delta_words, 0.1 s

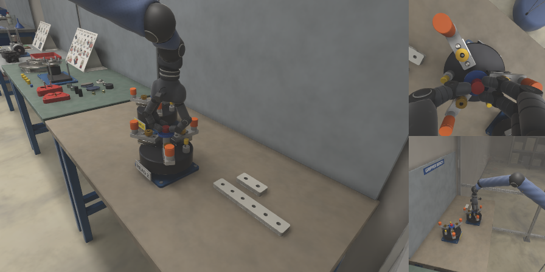R -106 391 741, -7 100 1, -95 -7 30, 14, tips 0 -21 158, 15 18 161, -15 13 160. Base. Camera 540, 2 48 88, 100 -5 0

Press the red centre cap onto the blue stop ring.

R up 4 away 1 tipaway 0 close 14t500506497i500493497m500495498 B500500500
